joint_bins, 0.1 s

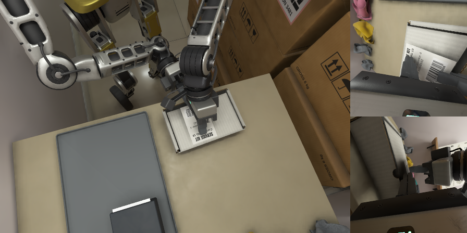R joints 37 19 -90 89 -46 -89 16, 498 -81 82, 97 -22 -9, 8 -4 100, 0. L joints 62 -3 -79 60 37 -59 -48, 573 -110 89, 51 -25 -82, -74 36 -57, 0. Torso joints 467. Base. Camera 607 -250 642, -20 19 -96, 67 74 1

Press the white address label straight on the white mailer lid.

128 128 128 128 128 128 128 0 127 127 128 125 128 130 127 0 128 128 128 128
